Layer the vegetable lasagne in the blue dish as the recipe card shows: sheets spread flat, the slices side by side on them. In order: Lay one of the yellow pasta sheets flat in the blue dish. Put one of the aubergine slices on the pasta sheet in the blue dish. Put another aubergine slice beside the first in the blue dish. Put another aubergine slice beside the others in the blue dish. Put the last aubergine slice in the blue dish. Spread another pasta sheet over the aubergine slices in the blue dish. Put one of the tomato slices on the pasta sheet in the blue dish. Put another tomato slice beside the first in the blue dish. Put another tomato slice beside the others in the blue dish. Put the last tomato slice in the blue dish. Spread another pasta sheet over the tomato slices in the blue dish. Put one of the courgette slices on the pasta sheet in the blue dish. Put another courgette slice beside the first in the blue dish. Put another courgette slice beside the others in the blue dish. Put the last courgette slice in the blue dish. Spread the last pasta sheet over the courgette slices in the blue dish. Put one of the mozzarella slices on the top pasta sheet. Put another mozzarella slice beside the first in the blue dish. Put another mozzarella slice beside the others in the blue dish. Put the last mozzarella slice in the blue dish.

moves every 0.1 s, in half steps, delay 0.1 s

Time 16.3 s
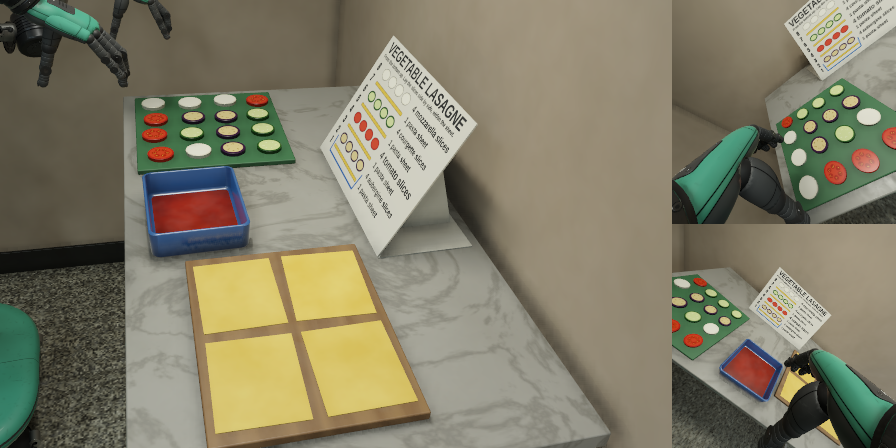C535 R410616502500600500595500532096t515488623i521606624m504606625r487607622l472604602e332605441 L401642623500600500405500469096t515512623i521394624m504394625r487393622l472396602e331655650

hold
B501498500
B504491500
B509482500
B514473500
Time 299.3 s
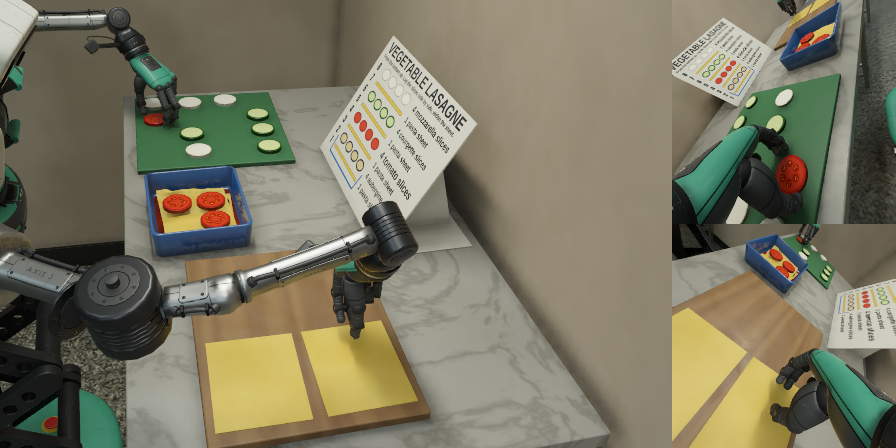C535 R520678436505598483474518595027t515526624i524568626m506568626r490541565l479539559e450640396 L408687614500600500414500552062t515492624i524414625m507414625r490460566l478461560e314635595

L497506500
L497506500
L500504500
L500498500
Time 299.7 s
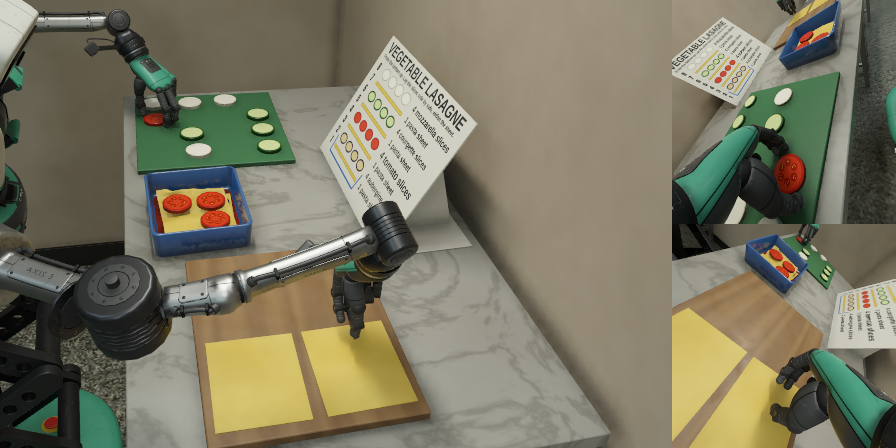C535 R520678436505598483474518595027t515526624i524568626m506568626r490541565l479539559e450640396 L408688614500600500414500552062t515492624i524414625m507414625r490460566l478461560e314635595

hold
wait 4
L500500500t500495500i500504500m500504500
Lt500494500i500505500m500505500
Lt500494500i500505500m500505500
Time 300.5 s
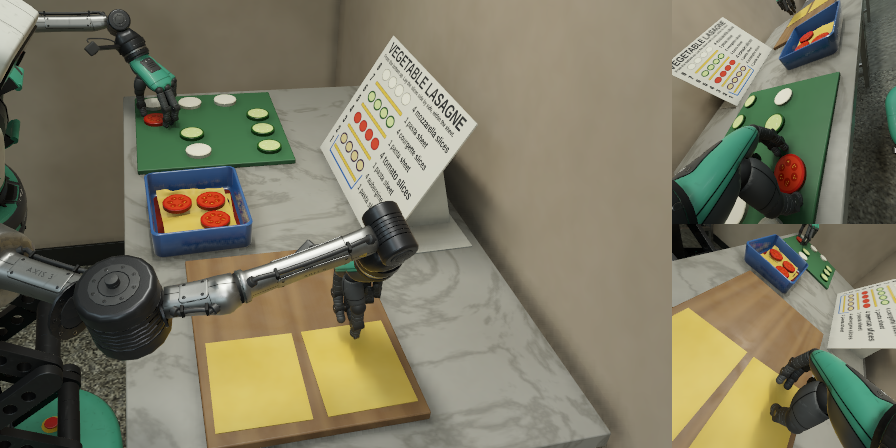C535 R520678436505598483474518595027t515526624i524568626m506568626r490541565l479539559e450640396 L408688614500600500414500552056t515488624i524417625m507417625r490460566l478461560e314635595

Lt500495500i500505500m500505500
Lt500496500i500505500m500505500
Lt500501500i500505500m499500500
Lt500498500i500501500m500501500
Lt500494500m500501500r500500498l501499498
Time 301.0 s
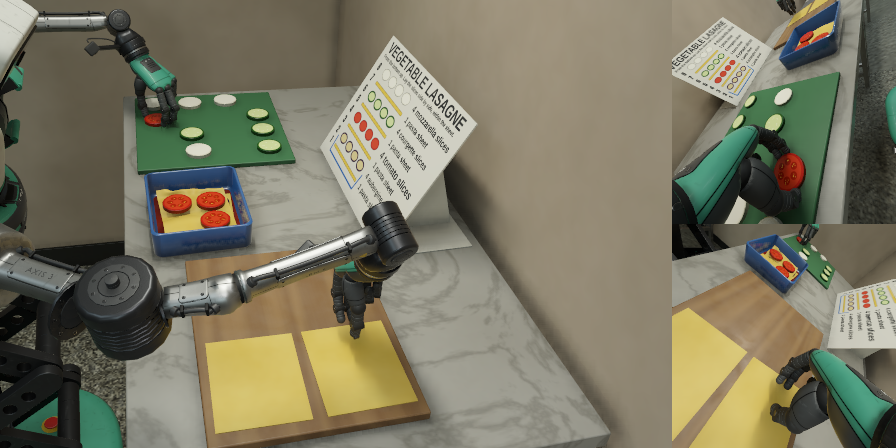C535 R520678436505598483474518595027t515526624i524568626m506568626r490541565l479539559e450640396 L408688614500600500414500552050t515487624i524422625m506420625r490460566l478461560e314635595

Lm500502500r500500497
Li499502500m500503500l501500497
Li499503500r500500497l500500498
Li499504499m500504499l500500498
L498492501t500495499r500499498l500499498
L497482500
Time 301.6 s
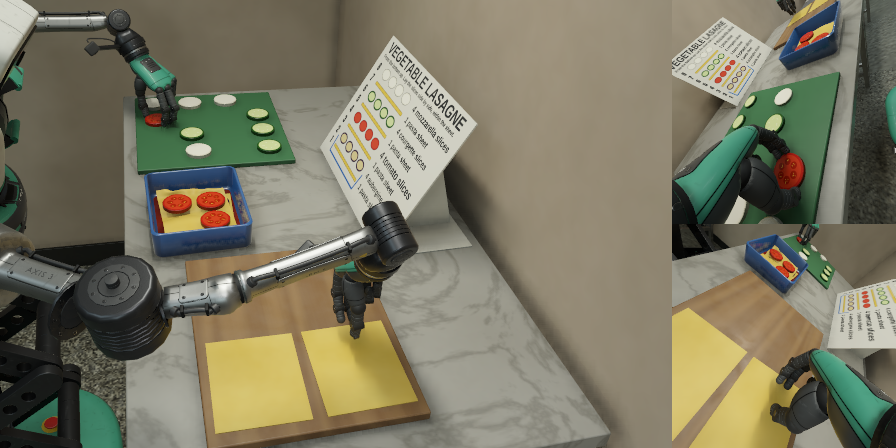C535 R520678436505598483474518595027t515526624i524568626m506568626r490541565l479539559e450640396 L408688614500600500414500552047t515484624i524422625m506421625r490460562l479460556e314635595

L500464500
L502450499
L502434493
L504422486
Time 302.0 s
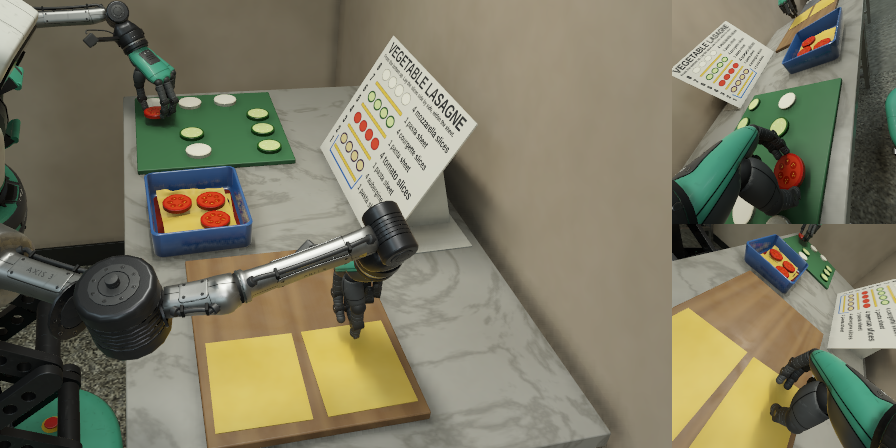C535 R520678436505598483474518595027t515526624i524568626m506568626r490541565l479539559e450640396 L408680614500600500414500551046t515484624i523423625m506422625r490459561l478460555e314635595

L512430463
L521452436500502500500
L527478418
L527492413
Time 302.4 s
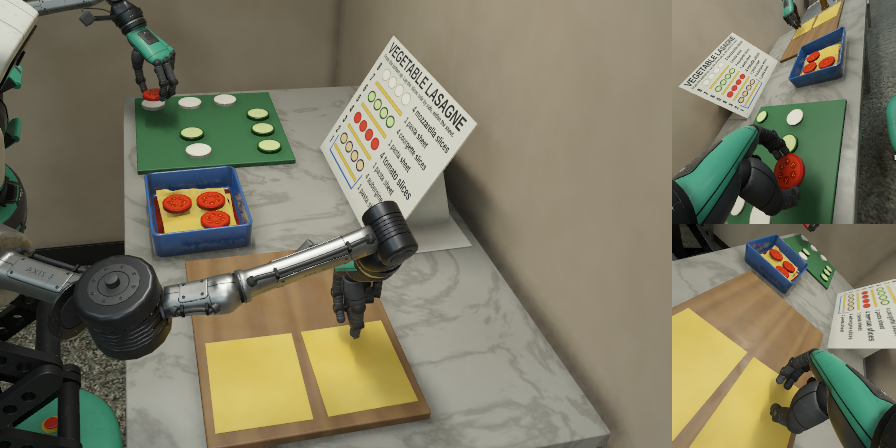C535 R520678436505598483474518595027t515526624i524568626m506568626r490541565l479539559e450640396 L410669607500600500415500552046t515483624i523423625m506422625r490459561l478460555e314635595

L527498410499502498500
L530500410
L533498410500502500500
L533496407498502501500
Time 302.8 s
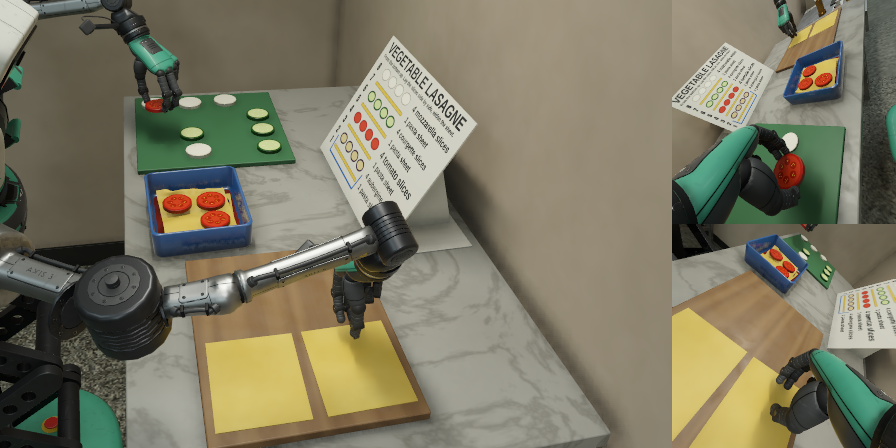C535 R520678436505598483474518595027t515526624i524568626m506568626r490541565l479539559e450640396 L417668587501600500415500553045t515483624i523423625m506422625r490459561l478460555e317635596

L530496407
L526498411499502498500
L526498414
L526500414499502498500
